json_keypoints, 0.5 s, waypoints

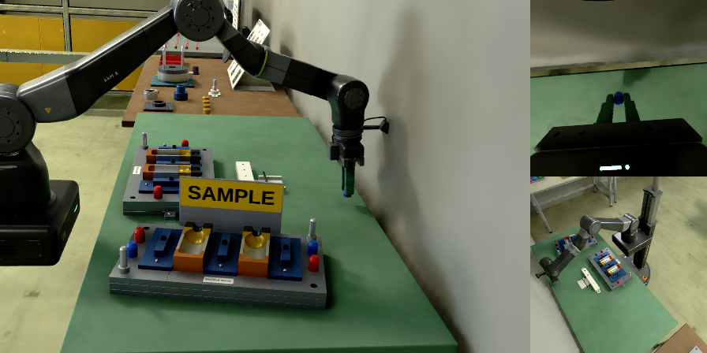R 795 52 903, 12 0 -99, 0 -100 0, 18. Base. Camera 423 -1146 1412, 13 92 -37, 99 -12 6
{"arm": {"points": [781.0, 51.5, 1022.2, 795.1, 70.5, 903.1, 795.1, 32.7, 903.1]}, "base": [0.0, 0.0, 0.000]}

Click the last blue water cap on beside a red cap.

{"arm": {"points": [631.2, 146.4, 1064.1, 645.5, 156.6, 945.0, 645.5, 136.6, 945.0]}, "base": [-0.1, 0.0, 0.000]}
